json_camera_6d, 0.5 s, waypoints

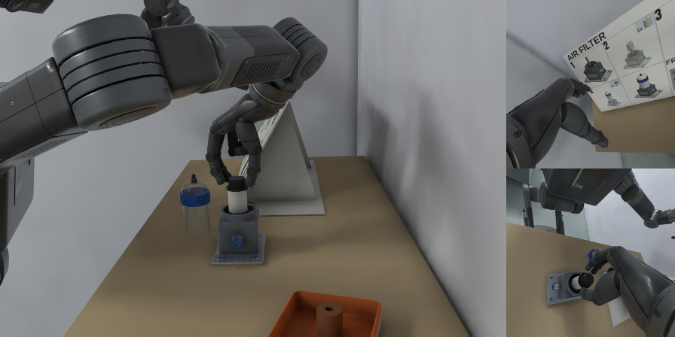R -26 13 835, 5 96 26, -82 -11 56, 36, tips 15 21 124, 24 72 126, 6 72 125, -10 41 65, -22 40 58. L -100 -218 1281, 4 96 26, -97 10 -21, 96, tips 15 12 123, 21 -106 124, 4 -106 125, -13 -107 122, -28 -104 102. Base. Camera 357, -4 -96 -26
{"right": {"position": [-0.026, 0.013, 0.835], "rotation": [-0.574, 0.242, -0.782, -0.817, -0.115, 0.565], "gripper": 0.036, "thumb": [0.015, 0.021, 0.124], "index": [0.024, 0.072, 0.126], "middle": [0.006, 0.072, 0.125], "ring": [-0.010, 0.041, 0.065], "little": [-0.022, 0.040, 0.058]}, "left": {"position": [-0.100, -0.218, 1.281], "rotation": [0.229, 0.243, -0.942, -0.972, 0.099, -0.211], "gripper": 0.096, "thumb": [0.015, 0.012, 0.123], "index": [0.021, -0.106, 0.124], "middle": [0.004, -0.106, 0.125], "ring": [-0.013, -0.107, 0.122], "little": [-0.028, -0.104, 0.102]}, "base": [0.000, 0.000, 0.000]}

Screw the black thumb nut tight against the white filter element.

{"right": {"position": [-0.026, 0.014, 0.836], "rotation": [0.495, 0.202, -0.845, -0.868, 0.166, -0.469], "gripper": 0.037, "thumb": [0.015, 0.020, 0.124], "index": [0.024, 0.072, 0.126], "middle": [0.006, 0.073, 0.125], "ring": [-0.010, 0.040, 0.065], "little": [-0.021, 0.040, 0.060]}, "left": {"position": [-0.100, -0.218, 1.282], "rotation": [0.229, 0.242, -0.943, -0.972, 0.099, -0.211], "gripper": 0.096, "thumb": [0.015, 0.012, 0.123], "index": [0.021, -0.106, 0.124], "middle": [0.004, -0.106, 0.125], "ring": [-0.013, -0.107, 0.122], "little": [-0.028, -0.104, 0.102]}, "base": [0.000, 0.000, 0.000]}
